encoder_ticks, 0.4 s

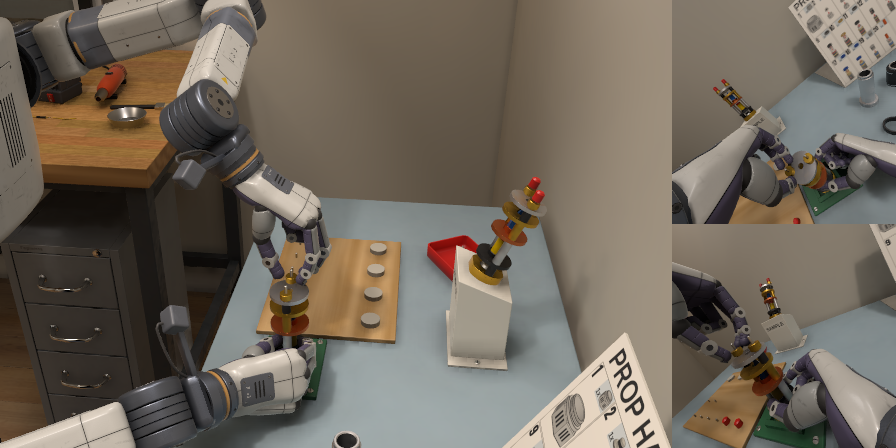R joints 21 50 -41 106 95 -16 27, 539 -107 864, 5 93 -36, 99 -1 12, 8, tips 22 30 124, 17 63 125, 6 43 72, -10 40 65, -21 39 58. L joints 106 8 -103 98 66 -76 94, 538 -81 966, 2 -1 -100, -100 5 -2, 16, tips 15 -31 124, 24 -63 125, 6 -62 126, -10 -40 66, -22 -39 59. Torso joints 630. Base. Camera 677 -841 1475, -9 86 -50, 99 11 1
2290,2617,1587,3256,3127,1866,2350,8,22,30,124,17,63,125,6,43,72,-10,40,65,-21,39,58,3257,2138,876,3167,2796,1183,3112,16,15,-31,124,24,-63,125,6,-62,126,-10,-40,66,-22,-39,59,630,0,0,2048

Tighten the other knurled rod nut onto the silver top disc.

2291,2612,1577,3243,3120,1859,2349,8,15,30,124,15,63,125,6,43,72,-10,40,64,-21,39,58,3207,2000,918,2993,2852,891,3430,7,15,-35,124,24,-58,125,6,-57,126,-10,-41,66,-21,-39,59,630,0,0,2048
